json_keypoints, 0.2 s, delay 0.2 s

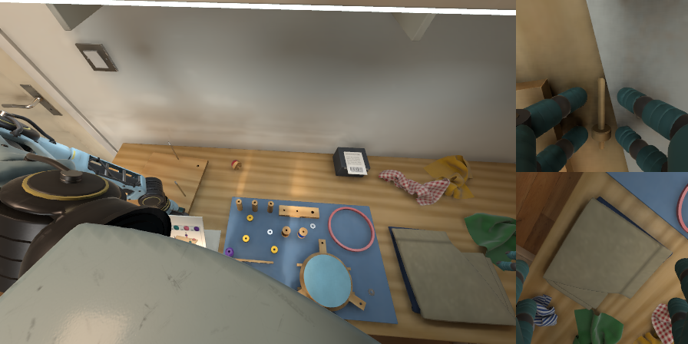R 378 -440 323, 0 0 -100, 50 87 0, 112, tips 19 -66 131, 19 66 131, -19 66 131, -19 -66 131. L 167 426 19, -10 -2 -99, -98 -19 10, 23, tips 19 19 131, 19 -20 131, -19 -20 131, -19 20 131. Base. Head 29 57. Camera 113 33 748, 47 26 -84, 48 -88 0
{"right": {"points": [377.4, -439.9, 442.6, 345.1, -496.7, 322.3, 410.6, -382.4, 322.9], "thumb": [18.6, -65.9, 131.1], "index": [18.6, 65.7, 131.2], "middle": [-18.6, 65.7, 131.2], "ring": [-18.6, -65.7, 131.2]}, "left": {"points": [178.6, 428.2, 138.7, 145.7, 421.8, 21.5, 187.5, 430.0, 17.1], "thumb": [18.6, 19.5, 130.9], "index": [18.6, -19.6, 130.7], "middle": [-18.6, -19.8, 131.0], "ring": [-18.6, 19.6, 131.2]}, "base": [0.0, 0.0, 0.000], "head": [0.500, 1.000]}

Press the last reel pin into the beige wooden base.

{"right": {"points": [377.2, -440.0, 442.6, 345.1, -496.6, 322.2, 410.5, -382.3, 323.0]}, "left": {"points": [178.6, 427.7, 136.0, 146.8, 421.5, 18.7, 186.6, 429.3, 14.5], "thumb": [18.6, 17.0, 130.9], "index": [18.6, -17.7, 130.8], "middle": [-18.6, -17.2, 130.9], "ring": [-18.6, 17.2, 131.3]}, "base": [-0.1, 0.0, 0.000], "head": [0.499, 0.998]}
